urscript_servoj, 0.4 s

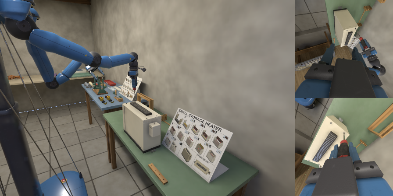R joints -14 58 39 0 -95 -126, 713 -57 399, 3 1 -100, 65 76 3, 33. L joints 7 4 130 40 -105 93, 486 129 464, 41 -57 -71, 86 -1 51, 58. Torso joints 844. Base. Camera 178 -1164 708, 48 81 -32, 86 -51 0
servoj([-0.2446, 1.0037, 0.6826, 0.0031, -1.6518, -2.1931]) # right
rq_move(166) # right
servoj([0.1277, 0.0751, 2.2685, 0.6945, -1.8300, 1.6279]) # left
rq_move(97) # left
set_torso([0.844])
set_base([0.000, 0.000, 0.0000])

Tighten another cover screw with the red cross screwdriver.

servoj([-0.2466, 0.9915, 0.6960, 0.0005, -1.6506, -1.4634]) # right
rq_move(254) # right
servoj([0.1268, 0.0784, 2.2643, 0.6937, -1.8297, 1.6283]) # left
